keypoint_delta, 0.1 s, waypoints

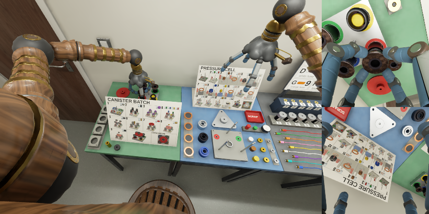R 424 479 538, 0 100 0, -95 0 31, 195, tips 0 -110 179, 109 0 179, 0 109 179, -109 0 179. L -141 757 661, 1 100 0, 23 0 -97, 48, tips 0 33 178, 34 0 178, 0 -34 178, -34 0 178. Base. Camera 1715, 0 82 57, 100 0 0

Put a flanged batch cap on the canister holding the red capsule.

R500500500499500500499500500t500500500i500500500m500500500r500500500 L499518501497499514504499485t500487494i480500491m500519491r521500491 B500500500
